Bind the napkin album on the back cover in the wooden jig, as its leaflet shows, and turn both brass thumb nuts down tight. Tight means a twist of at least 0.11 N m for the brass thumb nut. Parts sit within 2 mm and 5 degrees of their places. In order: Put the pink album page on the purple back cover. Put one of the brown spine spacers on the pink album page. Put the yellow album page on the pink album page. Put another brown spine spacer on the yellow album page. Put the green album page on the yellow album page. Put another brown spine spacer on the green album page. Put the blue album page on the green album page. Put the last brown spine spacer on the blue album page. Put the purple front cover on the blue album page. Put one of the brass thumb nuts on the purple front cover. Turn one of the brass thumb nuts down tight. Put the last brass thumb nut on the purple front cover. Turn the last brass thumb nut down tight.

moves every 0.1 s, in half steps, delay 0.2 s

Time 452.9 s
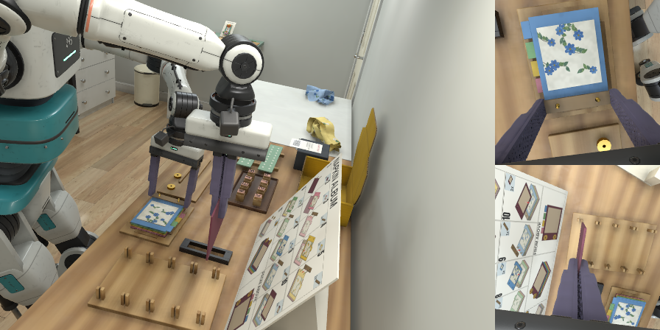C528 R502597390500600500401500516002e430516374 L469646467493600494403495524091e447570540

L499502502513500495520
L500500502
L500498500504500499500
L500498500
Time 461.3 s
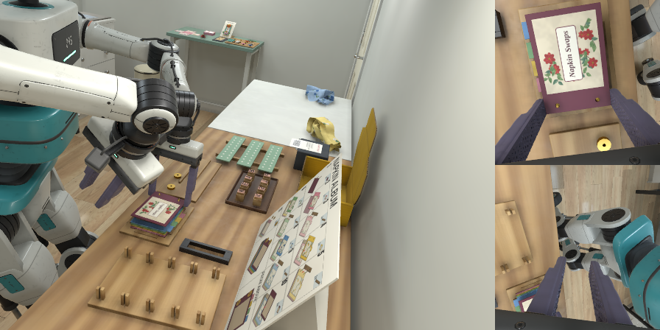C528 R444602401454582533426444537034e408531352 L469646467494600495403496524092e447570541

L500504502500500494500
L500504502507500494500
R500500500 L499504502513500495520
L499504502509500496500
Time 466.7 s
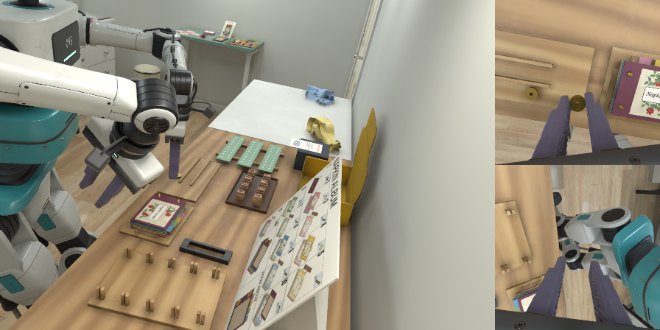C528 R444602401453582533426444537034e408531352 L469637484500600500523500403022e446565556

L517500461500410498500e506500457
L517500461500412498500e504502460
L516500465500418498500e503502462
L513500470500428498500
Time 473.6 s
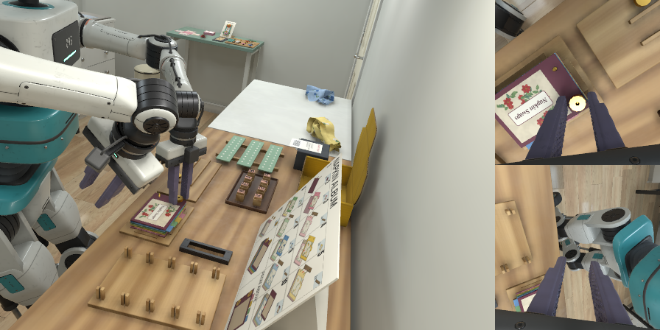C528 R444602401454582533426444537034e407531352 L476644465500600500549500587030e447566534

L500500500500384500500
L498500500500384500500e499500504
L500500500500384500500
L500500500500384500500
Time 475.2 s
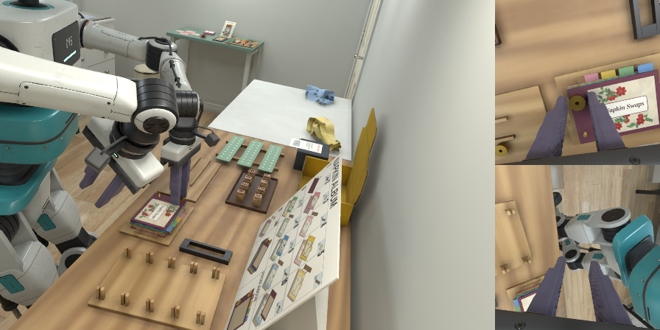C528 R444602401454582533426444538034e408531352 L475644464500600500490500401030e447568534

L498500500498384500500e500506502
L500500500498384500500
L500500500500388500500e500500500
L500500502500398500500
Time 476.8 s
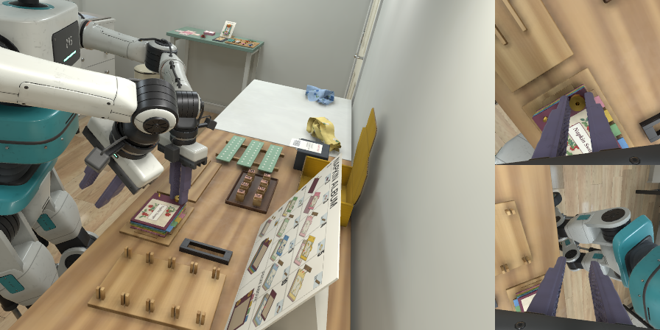C528 R444602401453582533426443537034e407531352 L476644465500600500565500424022e447569534

L500500500500616500500
L500500500500616500500e501494498
L500500500500616500500
L500500500500616500500
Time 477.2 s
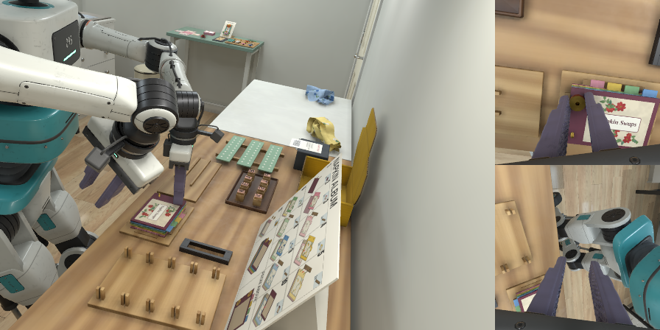C528 R444602401454582533426444537034e408531352 L476644465500600500482500402022e447567534

L502502500500616500500e499496502
L500502500500616500500
L500500500500614500500
L500502500500614500500e500498500
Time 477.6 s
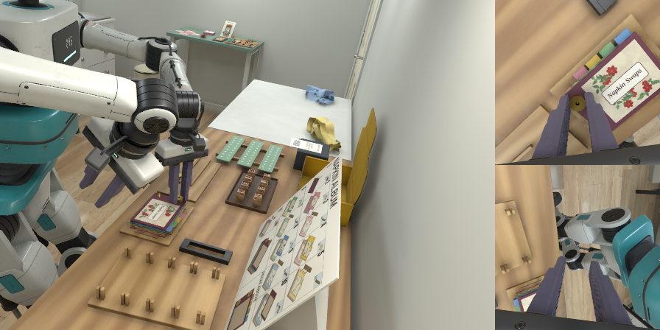C528 R444602401454582533426444538034e408531352 L475644465500600500412500452022e447567533

L500502500500616500500
L500502500500616500500
L500502500500616500500e501496498
L500502500500616500500
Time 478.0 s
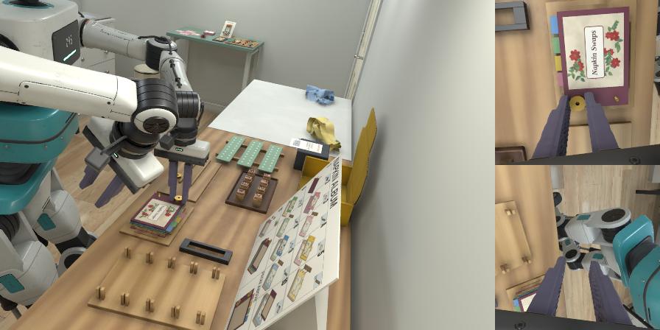C528 R444602401454582533426444537034e408531352 L475644465500600500407500538022e447567534

L500502500500616500500
L500502500500616500500e500496500
L500502500500616500500
L500502500500616500500
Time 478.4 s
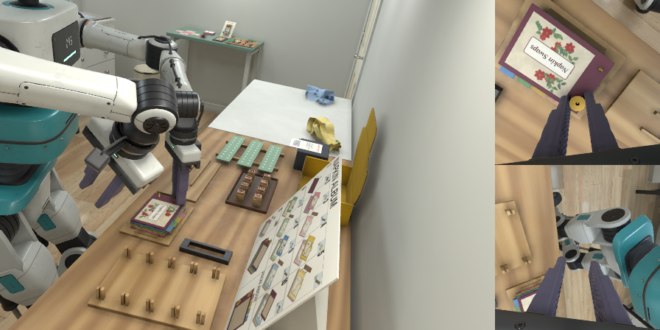C528 R444602401454582533426444537034e408531352 L476644465500600500471500596022e447566534

L500502500500612500500
L500500500500602500500e501496498
L500500500500584500500
L500500500500548500500
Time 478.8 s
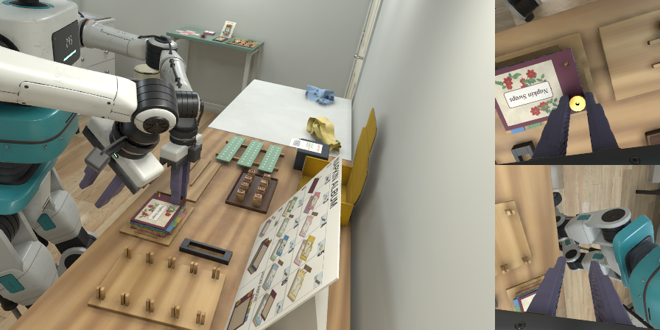C528 R444602401454582533426444537034e408531352 L476644465500600500554500584022e447566534

L500500500500516500500
hold
hold
L500500500500500500514
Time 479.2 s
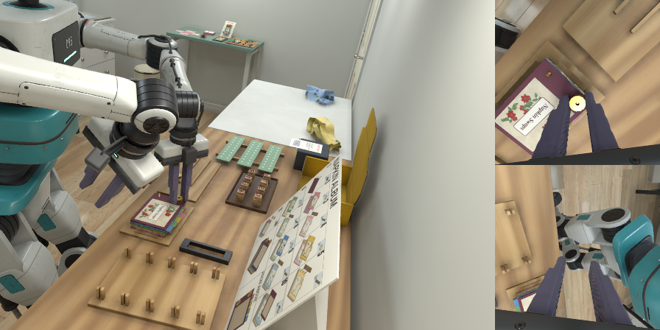C528 R444602401454582533426444537034e407531352 L476644465500600500577500563022e447566534

L500500500500500500508
hold
hold
hold
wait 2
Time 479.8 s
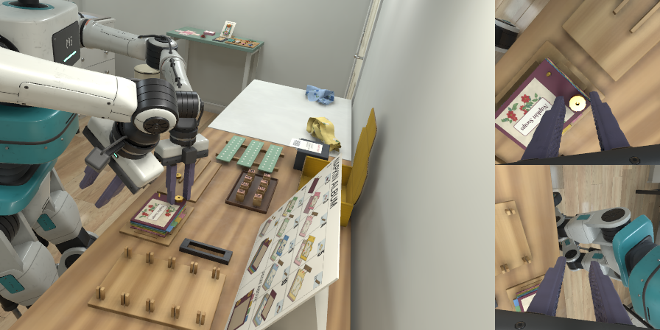C528 R444602401454582533426444537034e407531352 L476644465500600500577500563036e447566534

hold
L500500500500494500500
L500500500500464500500
L500500500500430500500
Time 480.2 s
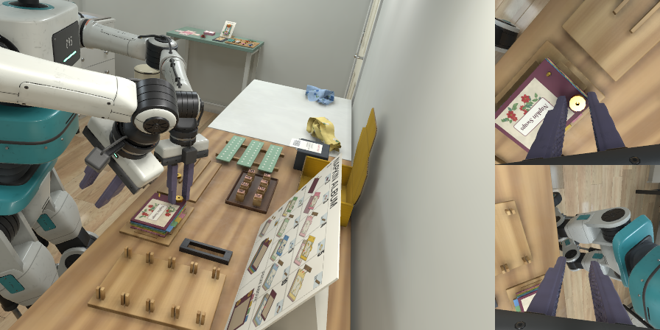C528 R444602401454582533426444537034e407531352 L476644465500600500576500565030e447566534

L500500500500406500500e500496500
L502500500500392500500
L502500500500386500500
L500500500500384500500e500502500
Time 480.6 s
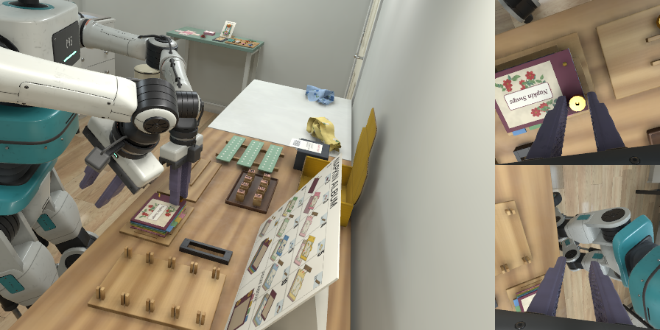C528 R444602401454582533426444537034e407531352 L476644465500600500519500598030e447566534

L498500500500384500500
L500500500500384500500e500496500
L500500500500384500500
L500500500500384500500
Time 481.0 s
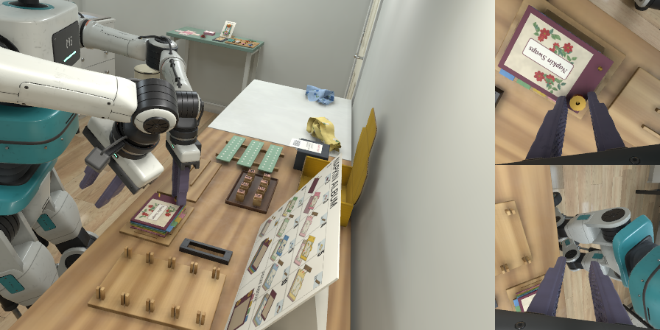C528 R444602401454582533426444537034e407531352 L476644465500600500436500576030e447566534

L498500500500384500500
L500500500500384500500e500496500
L500500500500384500500
L500500500500386500500
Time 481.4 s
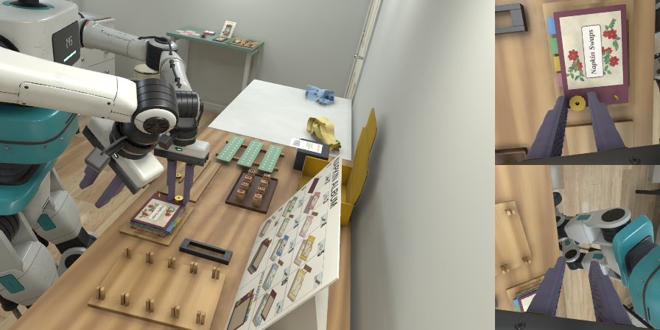C528 R444602401453582533426443537034e407531352 L475644465500600500400500498030e447566534

L500500500498386500500
L500500500498384500500e501500498
L500500500500384502500
L500498500500384500500
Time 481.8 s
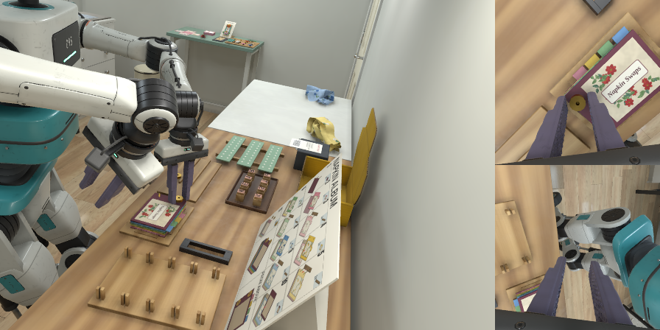C528 R444602401454582533426444537034e407531352 L476644465500600500439500421030e447567534

L498500500500384500500
L500500502500384500500e500500500
L502500500500386500500
L500500500500386500500
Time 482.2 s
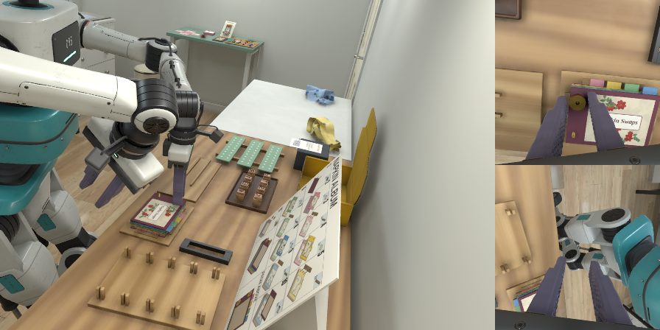C528 R444602401454582533426444537034e408531352 L476644465500600500523500403030e447568534

L500502500498384500500e500502502
L500500500498386500500
L500500500500398500500
L498500499500416500484
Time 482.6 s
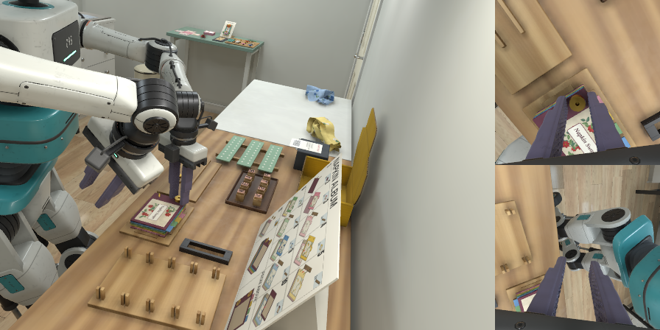C528 R444602401454582533426444537034e408531352 L476644465500600500590500456030e447568534

L500500498500452500500
hold
L500500500500498500500
L500500500500506500500
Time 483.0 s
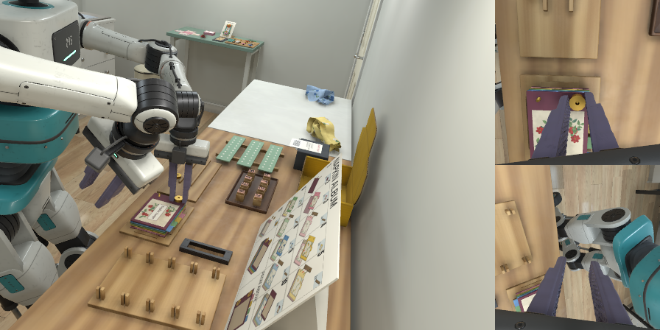C528 R444602401454582533426444537034e408531352 L476644465500600500600500495022e447570534

L500500500500536500500e501494498
L500502500500570500500
L500502502500594500490
L500502502500608500500e500494502
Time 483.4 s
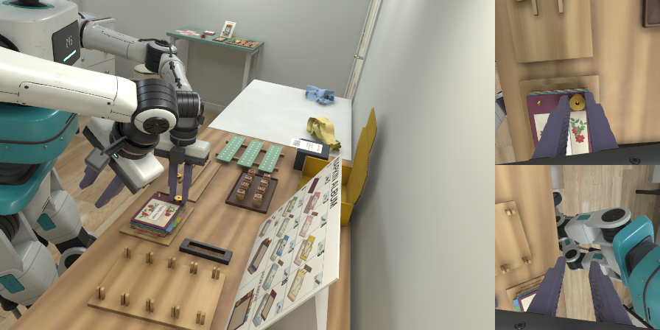C528 R444602401454582533426444537034e408531352 L476644465500600500595500467022e447569534

L500502502500614500500
L500502500500616500500
L500502500500616500500e500496500
L502502500500616500500
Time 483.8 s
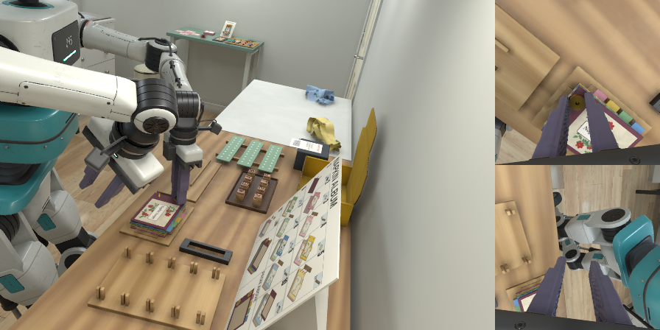C528 R444602401454582533426444537034e408531352 L476644465500600500537500407022e447568534

L502502500500616498500
L502502500500616498500e500496502
L500502500500616500500
L500502500500616500500
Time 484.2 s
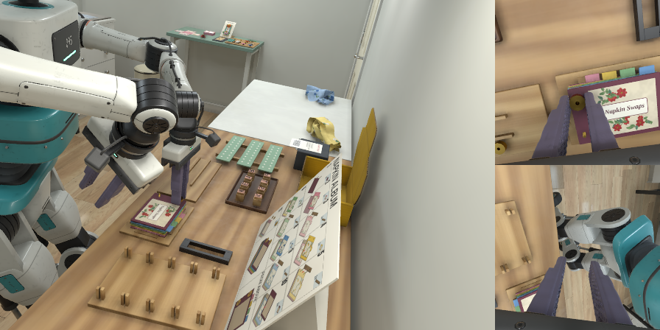C528 R444602401454582533426444537034e408531352 L475644465500600500451500413022e447567534

L500502500500616500500e500496500
L500502500500616500500
L500502500500614500500
L500502500500614500500e500498500
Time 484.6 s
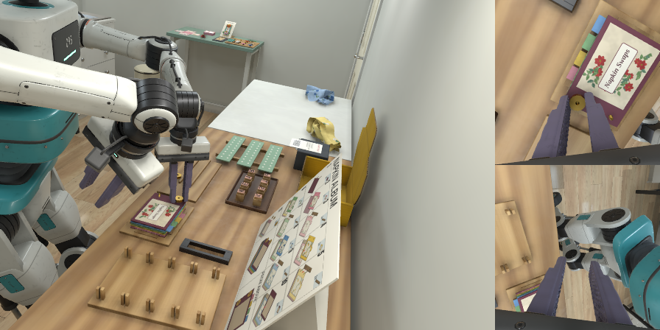C528 R444602401454582533426444537034e408531352 L476644465500600500401500484022e447567534

L500502500500616500500
L500502500500616500500
L500502500500616500500e500496500
L500502500500616500500
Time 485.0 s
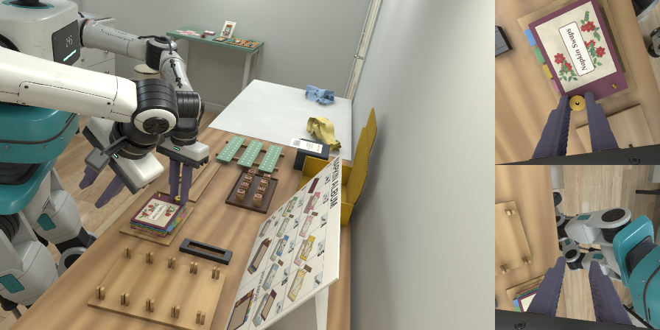C528 R444602401454582533426443537034e408531352 L476644465500600500425500566022e447567534

L500502500500616498500
L500502500500616498500e500498502
L500502500500616500500
L500502500500614500500
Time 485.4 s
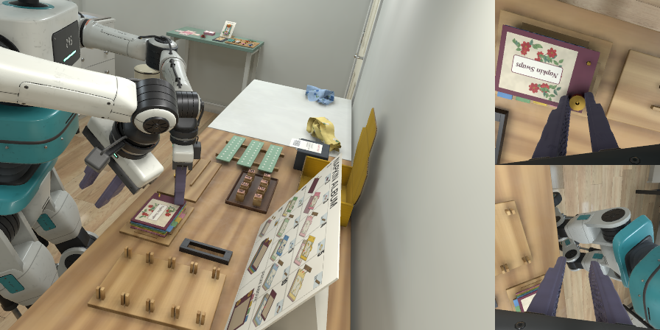C528 R444602401454582533426444537034e408531352 L476644465501600500504500600022e447566534

L500502500500602500500e500498500
L500502500500582500500
L500502500500548500500
hold
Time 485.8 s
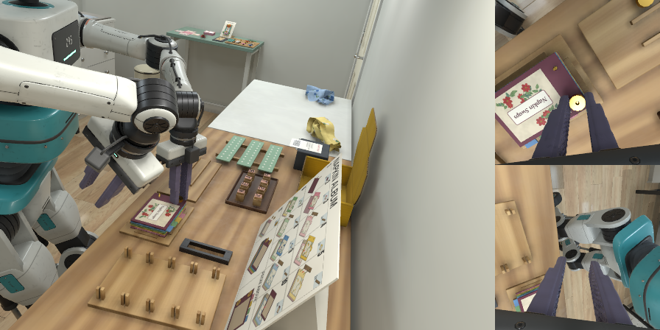C528 R444602401454582533426444537034e408531352 L476644465500600500572500569022e447566534

L500502500500502500500
hold
L500502500500500500514
L500502500500500500508
hold
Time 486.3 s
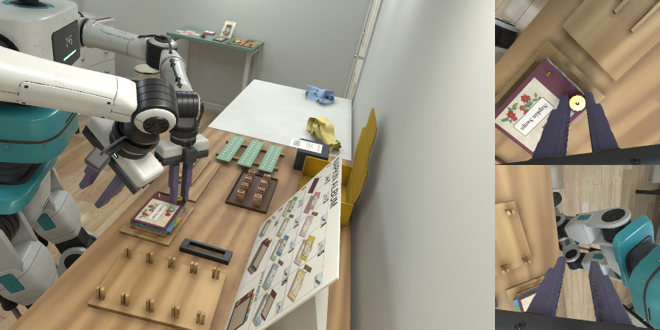C528 R444602401454582533426444537034e408531352 L476644465500600500578500563022e447566534

hold
L500498500500498500500
L500498500
L500500500500494500500
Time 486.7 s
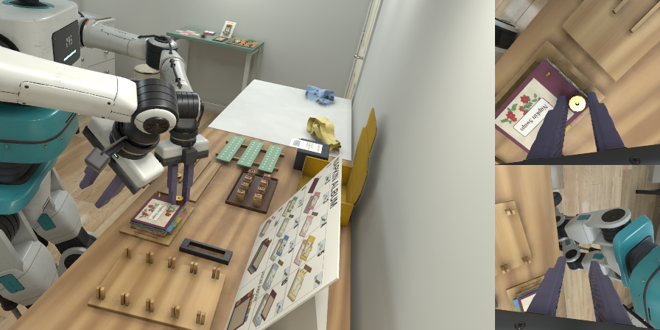C528 R444602401453582533426443537034e408531352 L476644465500600500577500563030e447566534

L500500500500464500500
L500500500500430500500e501494498
L500500500500406500500
L500498500500392500500
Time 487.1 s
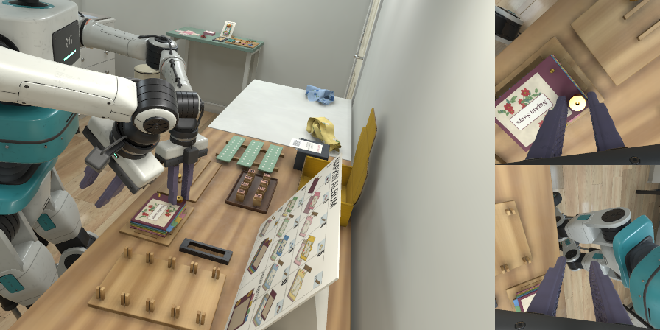C528 R444602401454582533426444537034e407531352 L476644465500600500557500582030e447565534

L500498500500386500500
L500500500500384500500e499500502
L500502500500384500500
L500502500500384500500
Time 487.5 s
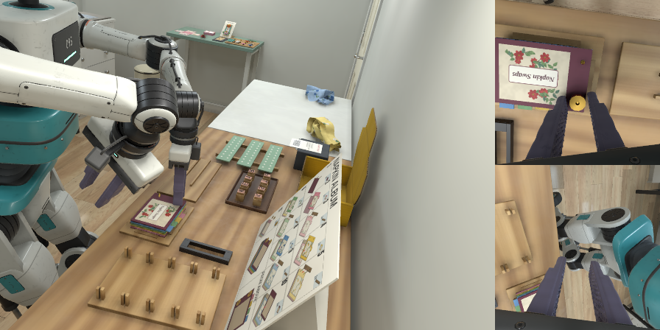C528 R444602401454582533426444538034e408531352 L476644465500600500475500597030e447566534

L500500500500384500500e500500500
L500498500500384500500
L500500500500384500500
L500500500500384502500e500498498
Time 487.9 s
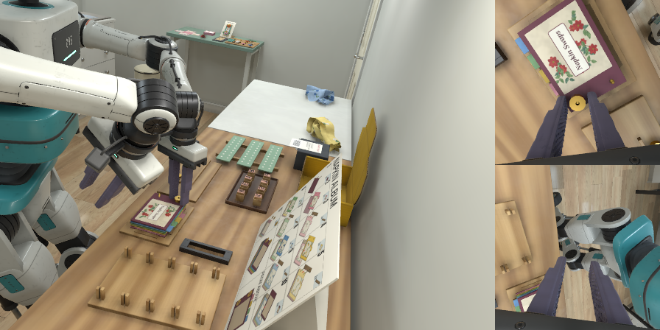C528 R444602401453582533427443537034e408531352 L476644465501600500409501541030e447566534

L500500500500384502500
L500500498500386500500
L500500498500386500500
L500500500500384500500e500496500
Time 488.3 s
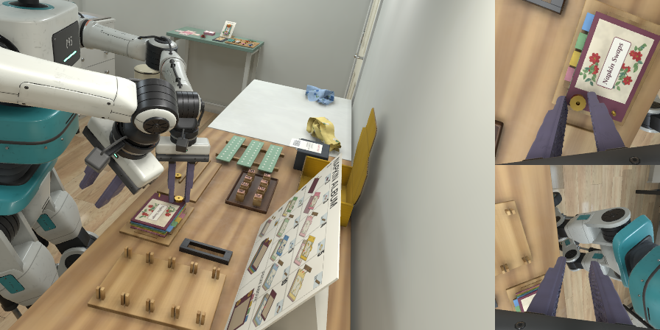C528 R444602401454582533426443537034e407531352 L476644465500600500411500455030e447567533

L500500500500384500500
L498500500500384500500
L499500502500384500500
L500498502500386500500e499502504
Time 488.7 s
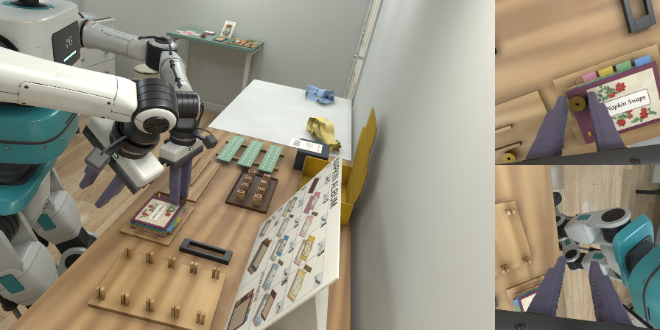C528 R444602401454582533426444537034e408531352 L475644465500600500479500402030e447567533

L500500500500386500500
L500500500500384500500e500500500
L500500500500384500500
L500500500500386500500
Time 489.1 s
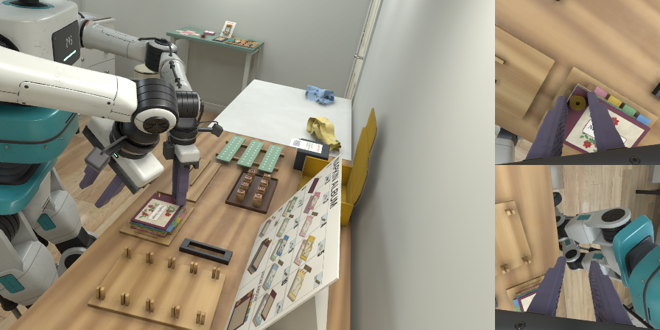C528 R444602401454582533426444537034e408531352 L476644465500600500563500422030e447568534

L500502500498398500500e500504502
L500500500500416498484
L500498500500452500500
hold
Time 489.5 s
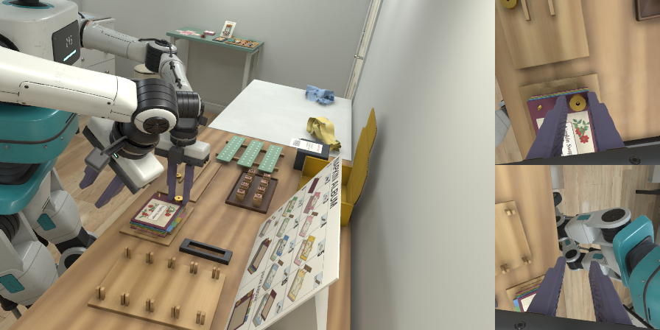C528 R444602401453582533426444537034e408531352 L476644465500600500599500488030e447569534

L500500500500498500500
L500500500500506498500
L502500500500536500491
L502502500500570500500
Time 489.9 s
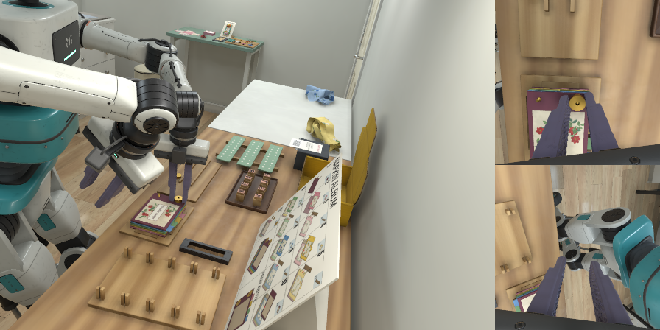C528 R444602401453582533426443537034e408531352 L476644465500600500600500493022e447569534

L500502498500594500500e500496500
L500502498500608500500
L500502498500614500500e500496500
L500502500500616500500
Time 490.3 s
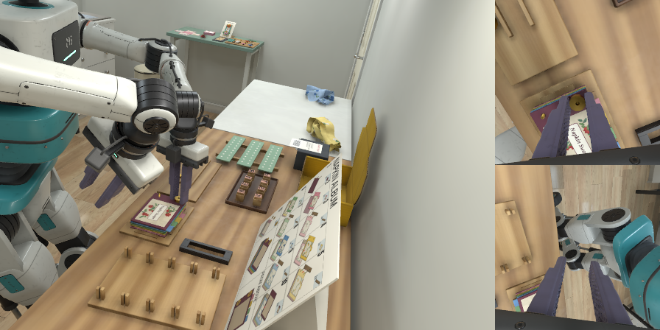C528 R444602401454582533426444537034e408531352 L476644465500600500574500432022e447568534

L498502500500616500500e500494502
L498502500500616500500
L500502500500616500500
L500502500500616500500e500498500
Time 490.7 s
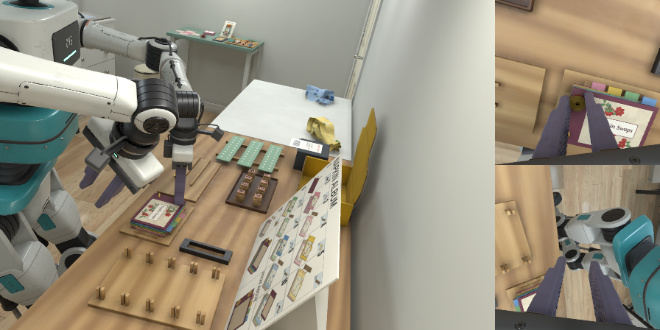C528 R444602401454582533426444537034e408531352 L476644465500600500493500400022e447567534

L500502500500616500500
L500502500500616500500
L500502500500616500500e500496500
L500502500500616500500
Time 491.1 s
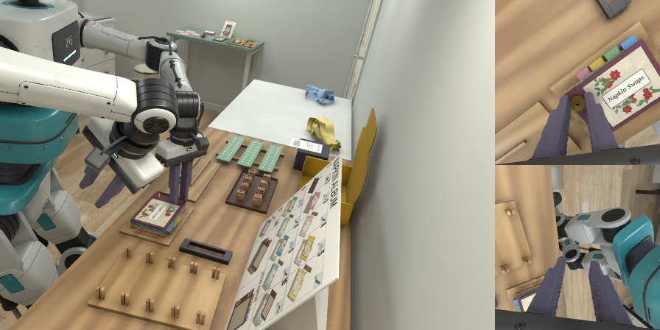C528 R444602401454582533426444537034e408531352 L476644465500600500418500443022e447567534

L500502500500614500500
L502502501500614500500e500496500
L502502501500616500500
L502502500500616498500
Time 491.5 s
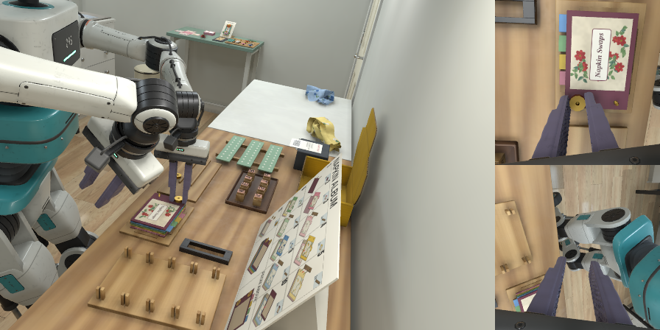C528 R444602401454582533426444537034e408531352 L475644465499600500404500527022e447566534

L500502500500616498500e500494502
L500502500500616498500
L500502500500616500500
L500502500500616500500
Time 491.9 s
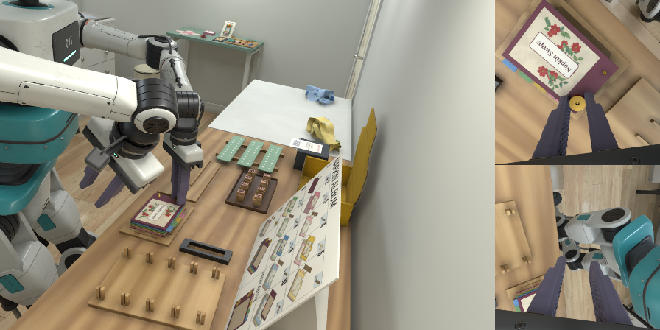C528 R444602401454582533426444537034e408531352 L475644465500600500461500592022e447566534

L500502500500616500500e500496500
L500502500500612500500
L500502500500600500500
L500502500500584500500
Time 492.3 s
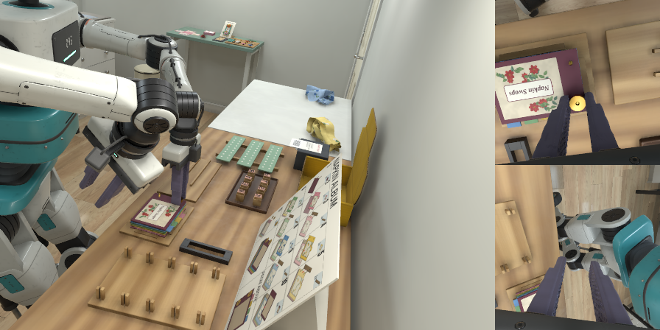C528 R444602401454582533426444537034e408531352 L476644465500600500546500589022e447566533

L500502500500550500500
hold
hold
hold
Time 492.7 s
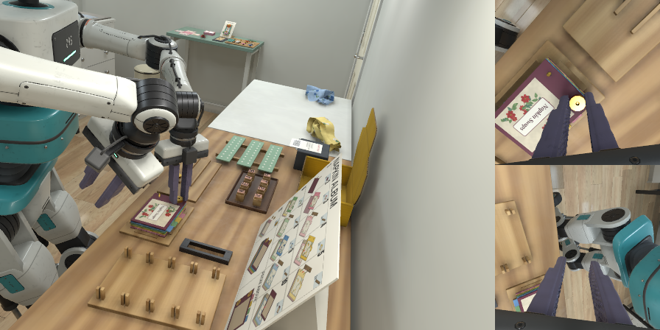C528 R444602401454582533426444537034e408531352 L476644465500600500577500563022e447566533

L500502500500500500514
L500502500500500500508
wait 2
L502500500500480500500
L502498500500446500500e500494500
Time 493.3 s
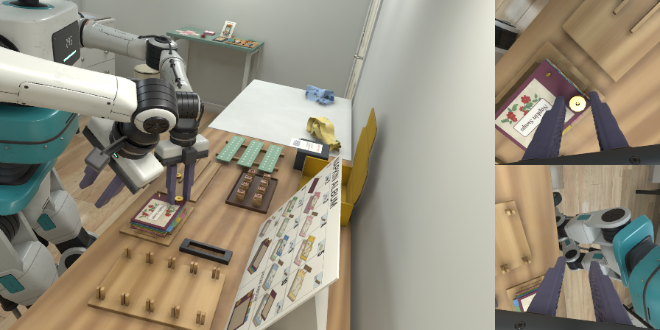C528 R444602401454582533426444537034e407531352 L476644465500600500577500563036e447566533

L500498500500416500500
L498498500500396500500
L500500500500388500500e500496500
L500500500500386500500
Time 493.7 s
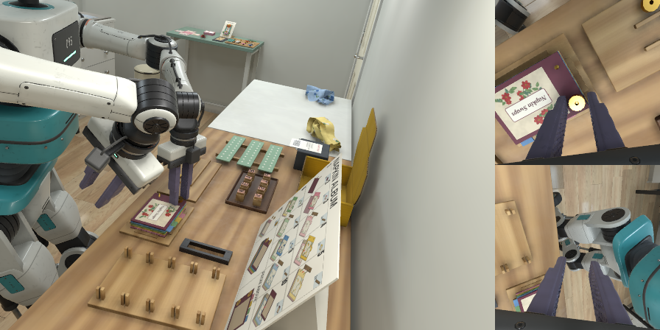C528 R444602401454582533426443537034e407531352 L476644465500600500540500592030e447566534

L500500500500384500500
L500500500500384500500
L500500500500384500500e500502500
L500500500500384500500
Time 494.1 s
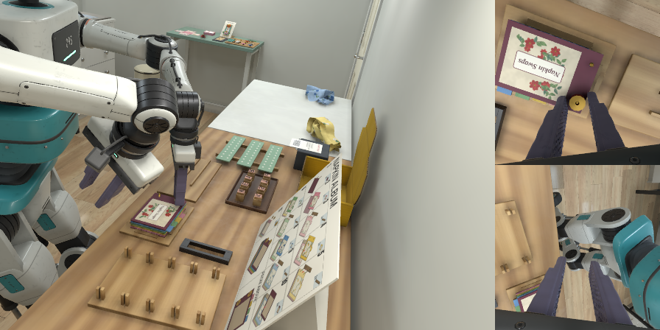C528 R444602401454582533426444537034e408531352 L476644465500600500454500589030e447566534

L500500500500384500500e500500500
L500502500500384500500
L500500500500386500500e500498500
L500500500500386502500
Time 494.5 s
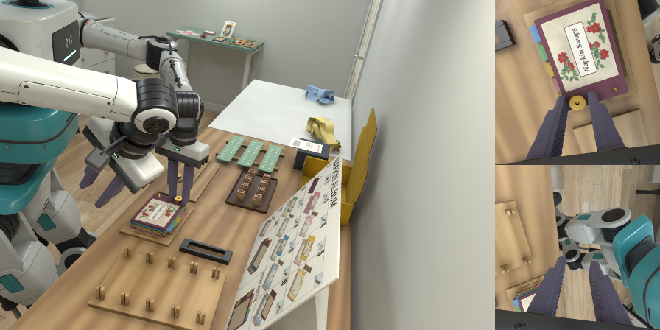C528 R444602401454582533426444537034e408531352 L476644465500600500402500520030e447567534

L500500502500384502500
L500502500500384500500e500504500
L500500500500384500500
L500498498500384500500e500496500
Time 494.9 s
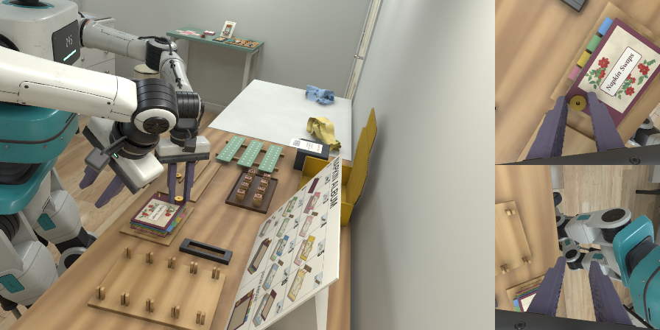C528 R444602401453582533426443537034e408531352 L476644465500600500423500436030e447567534

L500498500500384500500
L500500500500386500500
L500502500500386500500
L500500500500384500500e500504498
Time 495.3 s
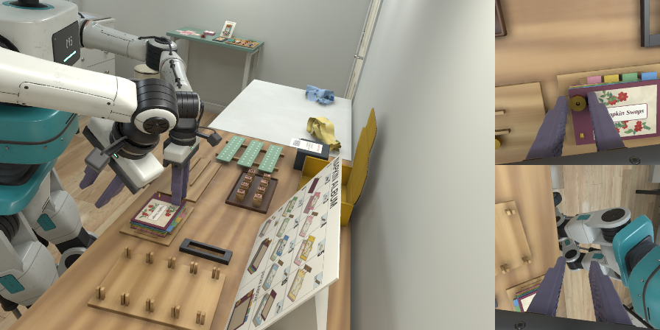C528 R444602401454582533426444537034e407531352 L476644465500600500501500400030e447568534

L500500500500384500500
L500502500498384500500e500502502
L500502500498392500500
L500500500500406500500
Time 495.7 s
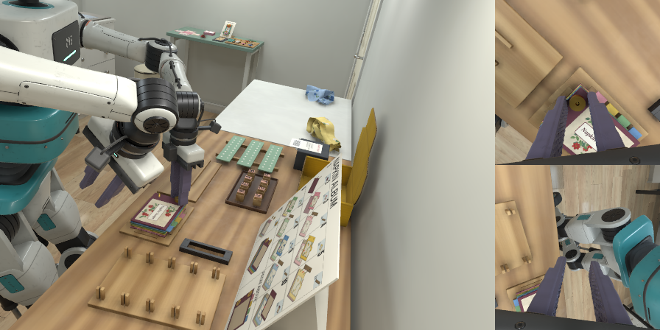C528 R444602401454582533426444537034e408531352 L476644465500600500578500438030e447569534

L498500500500434500484
L500500500500470500500
L500500500
hold
